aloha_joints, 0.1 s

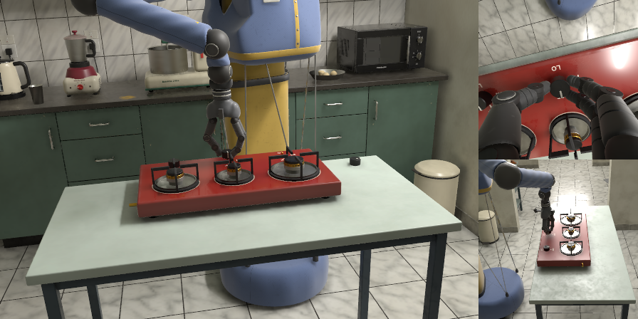R joints 86 70 -113 127 -67 -18 84, 503 -411 99, 2 1 -100, 50 86 2, 26, tips 0 -24 176, 15 24 177, -15 24 178. Torso joints 861. Base. Camera 1953 -950 632, -87 35 -34, 39 92 -5
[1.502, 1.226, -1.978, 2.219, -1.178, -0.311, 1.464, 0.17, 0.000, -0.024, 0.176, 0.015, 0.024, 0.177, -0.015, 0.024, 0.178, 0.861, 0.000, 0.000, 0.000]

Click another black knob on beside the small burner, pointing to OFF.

[1.496, 1.226, -1.979, 2.216, -1.172, -0.315, 1.459, 0.07, 0.000, -0.008, 0.170, 0.015, 0.011, 0.173, -0.015, 0.010, 0.173, 0.861, 0.000, 0.000, 0.000]
